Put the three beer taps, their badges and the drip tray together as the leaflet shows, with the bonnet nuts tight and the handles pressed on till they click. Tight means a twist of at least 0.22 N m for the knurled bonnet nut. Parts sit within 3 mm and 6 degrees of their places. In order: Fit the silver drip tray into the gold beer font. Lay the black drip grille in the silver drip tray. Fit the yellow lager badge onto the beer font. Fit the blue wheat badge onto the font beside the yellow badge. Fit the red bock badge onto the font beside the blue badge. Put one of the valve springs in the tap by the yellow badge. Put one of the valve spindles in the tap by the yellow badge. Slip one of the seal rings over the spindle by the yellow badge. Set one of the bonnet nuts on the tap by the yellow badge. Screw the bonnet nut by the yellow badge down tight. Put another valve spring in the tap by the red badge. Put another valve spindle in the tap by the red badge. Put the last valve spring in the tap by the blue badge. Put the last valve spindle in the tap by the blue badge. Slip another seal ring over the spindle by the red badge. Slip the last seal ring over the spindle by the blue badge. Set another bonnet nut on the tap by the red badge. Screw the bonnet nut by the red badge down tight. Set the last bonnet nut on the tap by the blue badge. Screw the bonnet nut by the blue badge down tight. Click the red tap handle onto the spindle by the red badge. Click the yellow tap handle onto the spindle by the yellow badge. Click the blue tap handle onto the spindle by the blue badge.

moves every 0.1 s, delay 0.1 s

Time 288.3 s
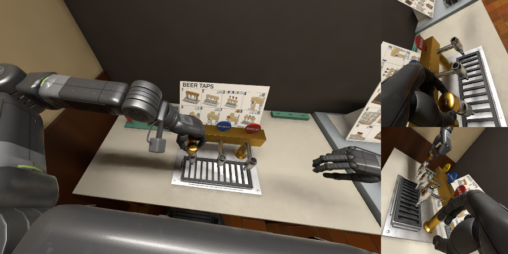C553 R605603281468592522417461540026t515526624i524567626m507568626r490540566l479539560e630560191 L507598304497600492402495481019t515477624i515431626m507455562r490457556l478458551e401546310 E507552

L499504500
L499504500
L499504500
L499504501
L499504501
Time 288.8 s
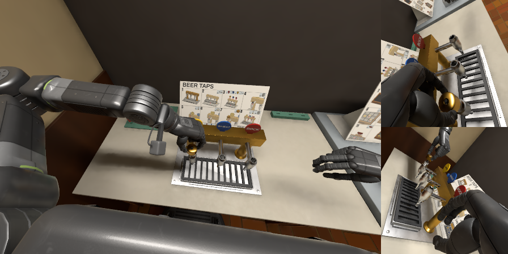C553 R605603281468592522417461540026t515526624i524567626m507568626r490540566l479539560e630560191 L507600304497600492402495481019t516477625i515431626m507455562r490457556l478458551e400547310 E507552

L499504501
L499504500
L499504500
L499504501
L500504501
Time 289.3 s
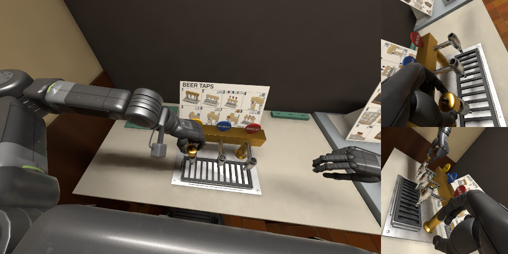C553 R605603281468592522417461540026t515526624i524567626m507568626r490540566l479539560e630560191 L507602304497600492402495481019t516477625i515431626m507455562r490457556l478458551e400549310 E507552

L500504501
L499504501t500490498
L499504501e501499500
L499504501
L499504500
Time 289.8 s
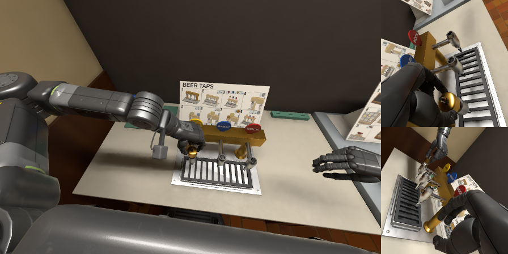C553 R605603281468592522417461540026t515526624i524567626m507568626r490540566l479539560e630560191 L507605304497600492402495481019t516477625i515431626m507455562r490457556l478458551e401550311 E507552

L499505500
L499504501
L499504501
L498498501
L498498501
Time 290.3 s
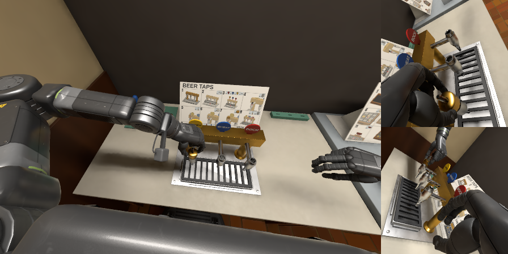C553 R604603281468592522417461540026t515526624i524567626m507568626r490540566l479539560e630560192 L507608304497600492402496481018t516476625i515430626m507455562r490457556l478458551e401551311 E507552

hold
hold
hold
hold
hold
L499500501
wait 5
Lt500496499i500504499m500500501r500500501l500500501
Lt500504500i500496500m500500502r500501502
Lt500505500i500495500m500500503r500501502l500501502
Lt501504500i499496500r500501502l501501502
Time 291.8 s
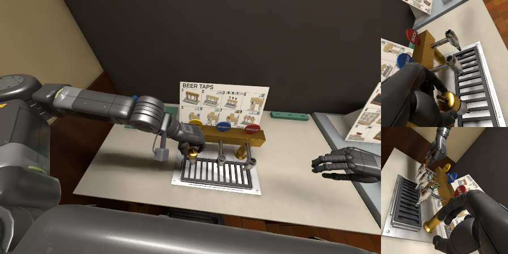C553 R604603281468592522417461540026t515526624i524567626m507568626r490540566l479539560e630560192 L507607304497600492402495481020t516477625i515428626m507455563r490457557l478458551e401551311 E507552

Lt502502500m500500502r500500502l501501502
Lm500500502r500500502
Lt501499500i499502500l500500501
Lt501495500i500506500m500500502r500500501l500500501
Lt500489499i501511499
Lt500487498i502513498r500500501
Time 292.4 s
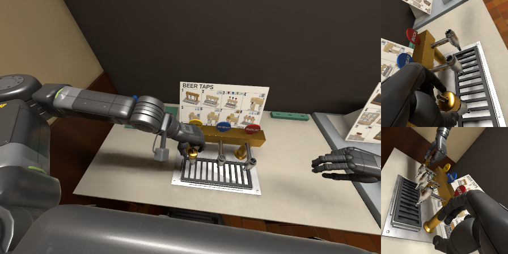C553 R605603281468592522417461540026t515526624i524567626m507568626r490540566l479539560e630560192 L507607304497600492402495481023t518479625i514427626m507456567r490458560l478459554e401551311 E507552

Lt497489498
Li503511498m500500501l500500501
Lt495490498i504511498
Lt494489498i506512498
Lt493487498i507513497
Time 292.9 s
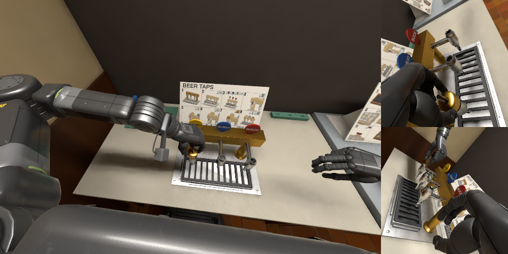C553 R605603281468592522417461540026t515526624i524567626m507568626r490540566l479539560e630560192 L507607304497600492402495481018t515475625i516429626m507456569r490458561l478459555e401551311 E507552

Lt493486498i506514497
Lt495485498i505514497
Lt497484499i503514498r500500501
Lt499485499i500514497
Lt495497500i503503500
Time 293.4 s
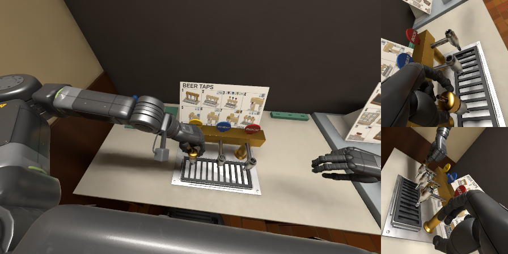C553 R605603281468592522417461540026t515526624i524567626m507568626r490540566l479539560e630560192 L507607304497600492402495481011t502471625i530435626m507456569r490458561l478459556e401551311 E507552

Lt495501500i504499500
Lt496502500i503497500
Lt502505500i498494500
L499500501t511509500i490491500
Lt519510500i483491500
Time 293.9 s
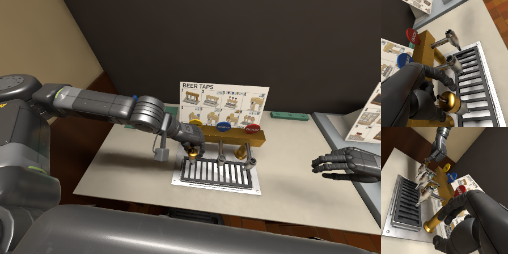C553 R605603281468592522417461540026t515526624i524567626m507568626r490540566l479539560e630560192 L507607304497600492402495481011t496471625i534434626m507456569r490458562l478459556e401551311 E507552

Lt519507500i483495500
Lt511500499i489501499
Lt504492499i496508499
Lt501488498i501513498
Lt498489498i502512498
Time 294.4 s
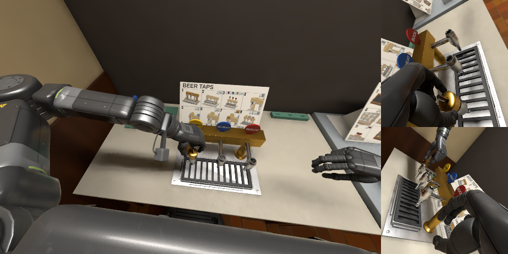C553 R605603281468592522417461540026t515526624i524567626m507568626r490540566l479539560e630560192 L507607304497600492402495481020t517477624i514428626m507456569r490458562l478459556e401551311 E507552

Lt497490498m500500501
Lt496489498i503511498
Lt495489498i505511498
Lt494488498i507512498
Lt493486498i507513497
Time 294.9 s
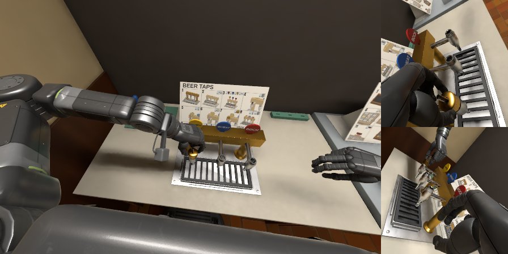C553 R605603281468592522417461540026t515526624i524567626m507568626r490540566l479539560e630560192 L507607304497600492402495481018t514475625i517430626m507456570r490458562l478459556e401551311 E507552

Lt494485498i506514497
Lt496484499i504514498
Lt498485499i501514498
Lt495496500i503504500
Lt496499500i504500500
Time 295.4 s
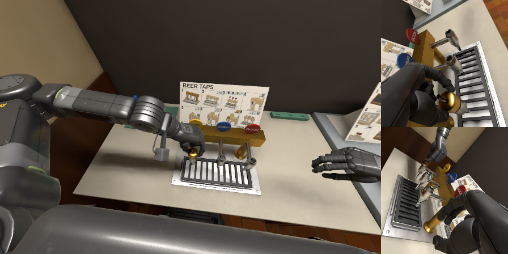C553 R605603281468592522417461540026t515526624i524567626m507568626r490540566l479539560e630560192 L507607304497600492402495481009t500470625i531436626m507456570r490458562l478459556e401551311 E507552

Lt496501499i504498499
Lt500504500i501496500
Lt507508500i493492500
Lt516510500i485491500
Lt519508500i481493500
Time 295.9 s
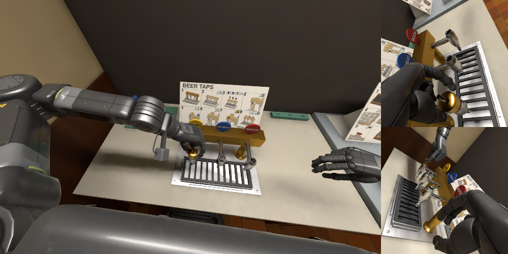C553 R605603281468592522417461540026t515526624i524567626m507568626r490540566l479539560e630560192 L507607304497600492402495481014t498473625i533432626m507456570r490458562l478459556e401551311 E507552

Lt515503500i487498500
Lt507495499i494505499
Lt502489498i499512498
Lt500487498i501513498
Lt498489498
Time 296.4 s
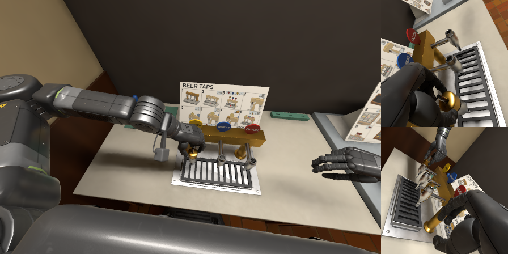C553 R605603281468592522417461540026t515526624i524567626m507568626r490540566l479539560e630560192 L507607304497600492402495481019t517476624i514429626m507456570r490458562l478459556e401551311 E507552

Lt496490498i503511498
Lt495489498i505511498
Lt493488498i506512498
Lt493487498i507513497
Lt494486498i506514497
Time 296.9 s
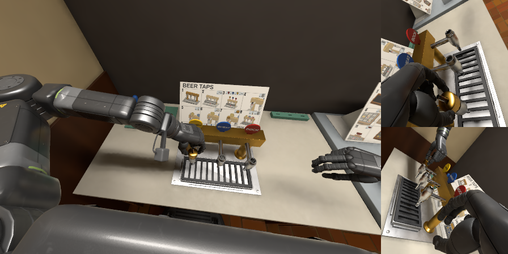C553 R605603281468592522417461540026t515526624i524567626m507568626r490540566l479539560e630560192 L507607304497600492402495481017t511475625i520430626m507456570r490458562l478459556e401551311 E507552

Lt495485498i504514497
Lt497484499i502514497
Li500514497
Lt496498500i504502500
Lt495501499i504498500
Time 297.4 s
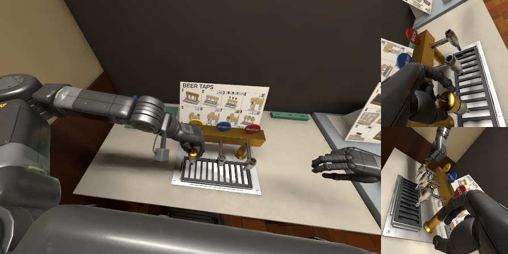C553 R605603281468592522417461540026t515526624i524567626m507568626r490540566l479539560e630560192 L507607304497600492402495481007t498468625i532437626m507456570r490458562l478459556e401551311 E507552

Lt497503500i503497500
Lt503507500i497493500
Lt513509500i488491500
Lt519509500i481492500
Lt517505500i484496500
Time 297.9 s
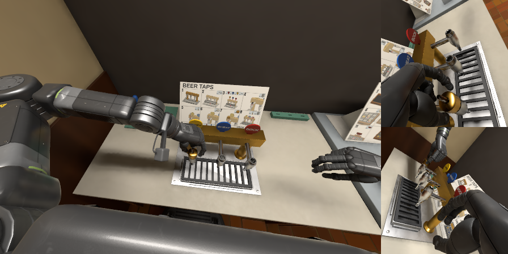C553 R605603281468592522417461540026t515526624i524567626m507568626r490540566l479539560e630560192 L507607304497600492402495481019t504476625i527428626m507456570r490458562l478459556e401551311 E507552

Lt510499500i491502500
Lt504491499i498509499
Lt501487498i501513498
Lt498489498i502512498
Lt497490498
Lt496489498i504511498
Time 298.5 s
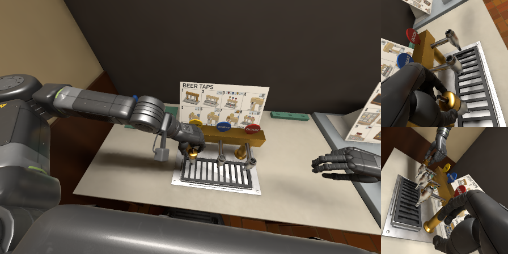C553 R605603281468592522417461540026t515526624i524567626m507568626r490540566l479539560e630560192 L507607304497600492402495481018t517476625i515429626m507456570r490458562l478459556e401551311 E507552

Lt495489498i506511498
Lt494487498i507512498
Lt493486498i506513497
Lt495485498i505514497
Lt496485498i503515497
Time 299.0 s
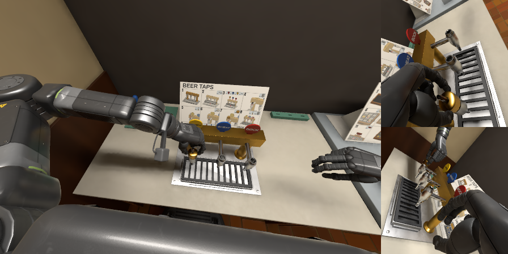C553 R605603281468592522417461540026t515526624i524567626m507568626r490540566l479539560e630560192 L507607304497600492402495481016t508474625i524431626m507456570r490458562l478459556e401551311 E507552

Lt499485499
Lt495497500i503503500
Lt495500500i504499500
Lt496502500i504498500
Lt501505500i500495500
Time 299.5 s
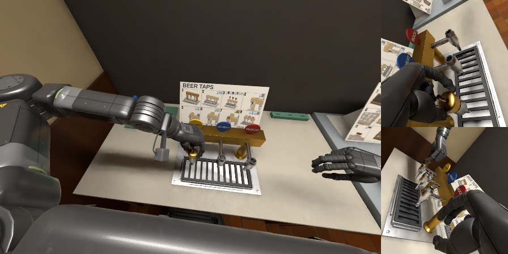C553 R605603281468592522417461540026t515526624i524567626m507568626r490540566l479539560e630560192 L507607304497600492402495481008t496469625i533436626m507456570r490458562l478459556e401551311 E507552

Lt509508500i491492500
Lt517509500i483491500
Lt519507500i482494500
Lt513502500i488500500
Lt507494499i496507499
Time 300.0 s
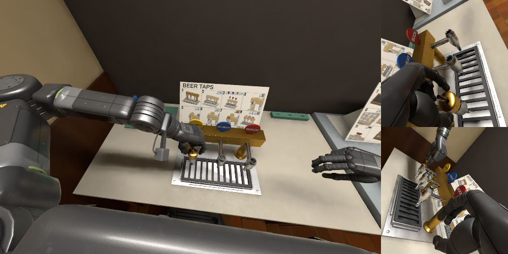C553 R605603281468592522417461540026t515526624i524567626m507568626r490540566l479539560e630560192 L507607304497600492402495481023t511478625i519426626m507456570r490458562l478459556e401551311 E507552

Lt502488498i501512498
Lt500488498i501512498
Lt497490498i501511498
Lt496490498i503511498
L499500501t495489498i505511498
Lt494488498i507512498
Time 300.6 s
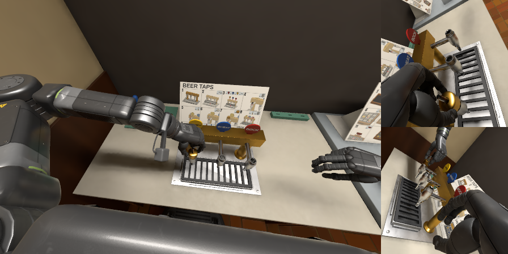C553 R605603281468592522417461540026t515526624i524567626m507568626r490540566l479539560e630560192 L507607304497600492402495481018t516475625i515430626m507456570r490458562l478459556e401551311 E507552

Lt493487498i507513497
Lt494485498i506514497
Lt495485498i504514497
Lt497485499i501514497
Lt500486499i499513497
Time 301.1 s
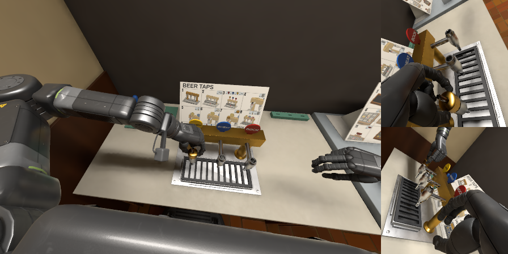C553 R605603281468592522417461540026t515526624i524567626m507568626r490540566l479539560e630560192 L507607304497600492402495481012t503472624i529434626m507456570r490458562l478459556e401551311 E507552

Lt496498500i504501500
Lt495502499i504498500
Lt497504500i502496500
Lt505507500i495493500
Lt515509500i487491500
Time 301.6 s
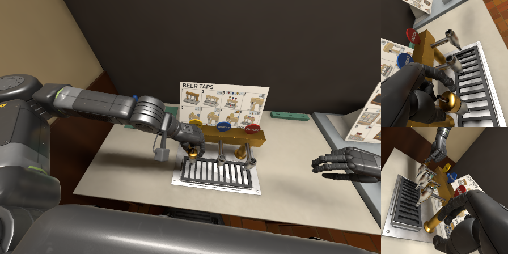C553 R605603281468592522417461540026t515526624i524567626m507568626r490540566l479539560e630560192 L507608304497600492402495481010t495470624i535435626m507456570r490458562l478459556e401551311 E507552

Lt520508500i482492500
Lt516504500i485497500
Lt508497500i492504500
Lt503490498i499510499
Lt500487498i501513498
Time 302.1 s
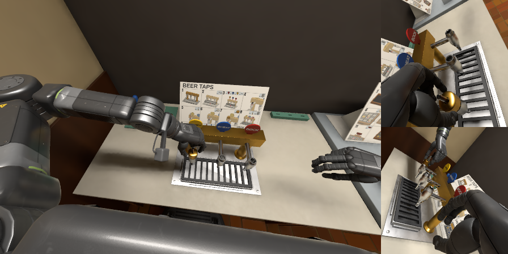C553 R605603281468592522417461540026t515526624i524567626m507568626r490540566l479539560e630560192 L507608304497600492402495481022t517478625i514427626m507456570r490458562l478459556e401551311 E507552

Lt498489498i502511498
Lt497490498
Lt496489498i504511498
Lt494489498i506512498
Lt493487498i507513497
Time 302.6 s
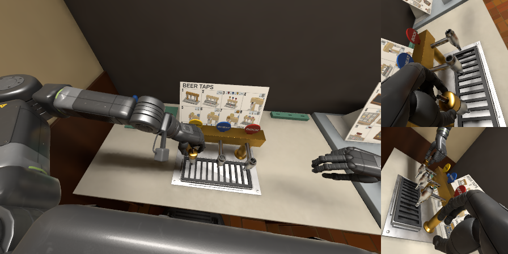C553 R605603281468592522417461540026t515526624i524567626m507568626r490540566l479539560e630560192 L507608304497600492402495481018t514475625i517429626m507456570r490458562l478459556e401551311 E507552

Lt493486498i506514497
Lt495485498i505514497
Lt497484499i503515498
Lt499485499
Lt496497500i504503500
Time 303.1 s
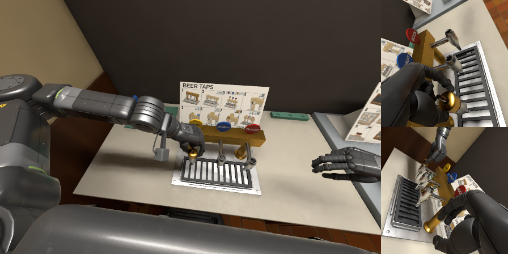C553 R605603281468592522417461540026t515526624i524567626m507568626r490540566l479539560e630560192 L507608304497600492402495481011t501471625i530434626m507456570r490458562l478459556e401551311 E507552

Lt495501499i504499499
Lt496502499i503497499
Lt502506500i498494500
Lt511509500i490491500
L499500500t519509500i483491500
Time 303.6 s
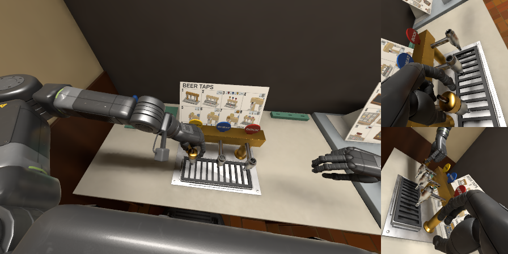C553 R605603281468592522417461540026t515526624i524567626m507568626r490540566l479539560e630560192 L507608304497600492402495481014t497472624i533432626m507456570r490458562l478459556e401551311 E507552

Lt519506500i483495500
Lt511500500i489501500
Lt504493499i496508499
Lt501488498i501513498
Lt498489498i502512498
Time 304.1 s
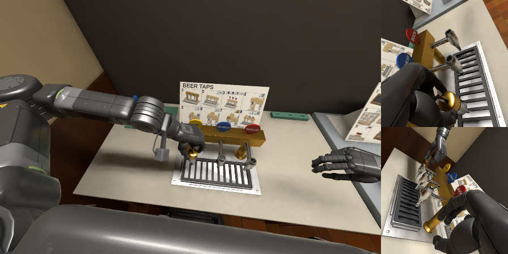C553 R605603281468592522417461540026t515526624i524567626m507568626r490540566l479539560e630560192 L507608304497600492402495481019t517476624i514429626m507456570r490458562l478459556e401551311 E507552

Lt497490498
Lt496490498i503511498
Lt495489498i505511498
Lt494488498i507512497
Lt494486498i507513497
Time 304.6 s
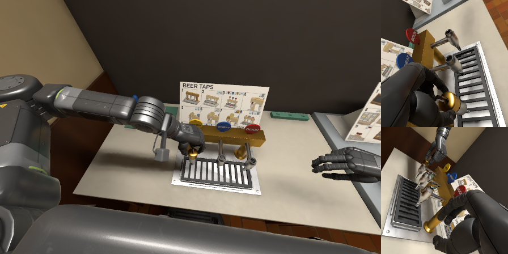C553 R605603281468592522417461540026t515526624i524567626m507568626r490540566l479539560e630560192 L507608304497600492402495481018t512475624i519430626m507456570r490458562l478459556e401551311 E507552

Lt494485499i505514498
Lt496484499i503514498
Lt498484499i501514498
Lt496496500i504504500
Lt496499500i504500500
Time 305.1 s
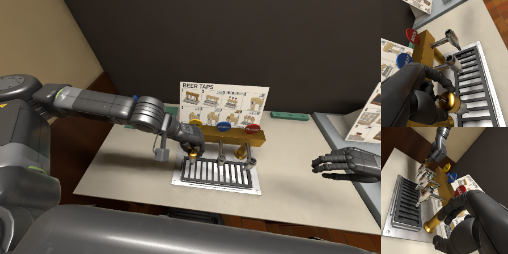C553 R605603281468592522417461540026t515526624i524567626m507568626r490540566l479539560e630560192 L507608304497600492402495481008t499469625i531436626m507456570r490458562l478459556e401551311 E507552

Lt496502499i504498499
Lt499504500i501496500
L499500501t507508500i493492500
Lt516510500i485491500
Lt520508500i481493500
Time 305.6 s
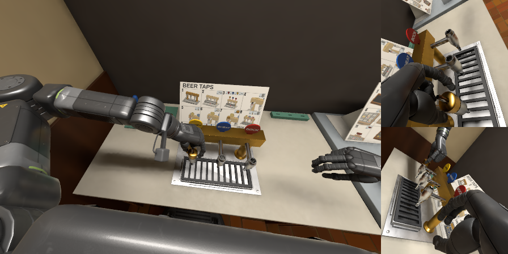C553 R605603281468592522417461540026t515526624i524567626m507568626r490540566l479539560e630560192 L507608304497600492402495481016t500474625i530430626m507456570r490458562l478459556e401551311 E507552

Lt515503499i487498499
Lt507495499i494505499
Lt502489499i500511499
Lt500487498i501513498
Lt498489498
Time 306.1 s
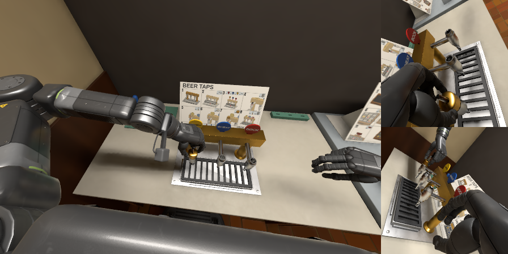C553 R605603281468592522417461540026t515526624i524567626m507568626r490540566l479539560e630560192 L507608304497600492402495481019t517476625i515429626m507456570r490458562l478459556e401552311 E507552

Lt497489498i503511498
Lt495489498i505511498
Lt494488498i507511498
Lt493487498i506512497
Lt494485498i506513497
Lt495484498i504514497
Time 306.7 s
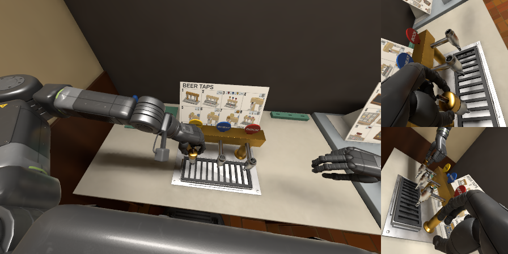C553 R605603281468592522417461540026t515526624i524567626m507568626r490540566l479539560e630560192 L507608304497600492402495481017t511475625i521430626m507456570r490458562l478459556e401551311 E507552

Lt497484499i503514498
Li500513498
Lt496498500i504502500
Lt495501500i504498500
Lt497503500i503496500
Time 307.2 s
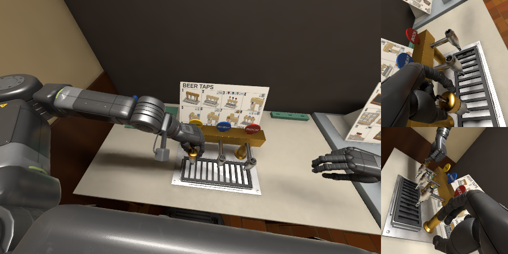C553 R605603281468592522417461540026t515526624i524567626m507568626r490540566l479539560e630560192 L507608304497600492402495481007t498469625i533437626m507456570r490458562l478459556e401551311 E507552

Lt504506500i497493500
Lt513509500i488491500
Lt519509500i482492500
Lt517505500i484496500
Lt510499499i491502499
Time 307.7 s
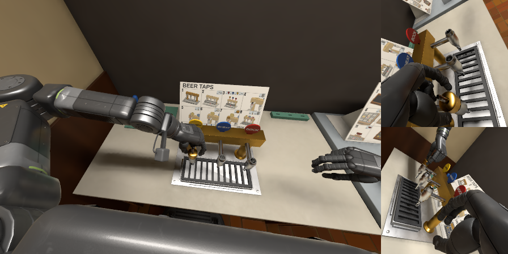C553 R605603281468592522417461540026t515526624i524567626m507568626r490540566l479539560e630560192 L507608304497600492402495481021t508477625i523427626m507456570r490458562l478459556e401552311 E507552

Lt504491499i498509499
Lt501488498i501513498
Lt497489498i501511498
hold
Lt497490498i503511498
Lt496489498i504511498
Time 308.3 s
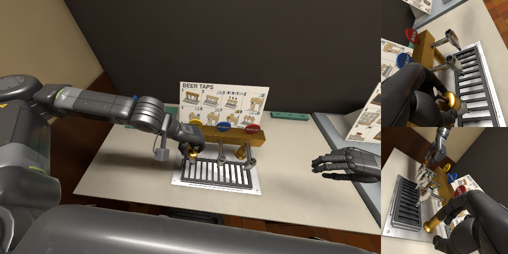C553 R605603281468592522417461540026t515526624i524567626m507568626r490540566l479539560e630560192 L507608304497600492402495481018t517476625i515430626m507456570r490458562l478459556e401552311 E507552

Lt495489498i504511498
Lt495488498i504511498
Lt495488498i504512497
Lt496487498i504512497
hold
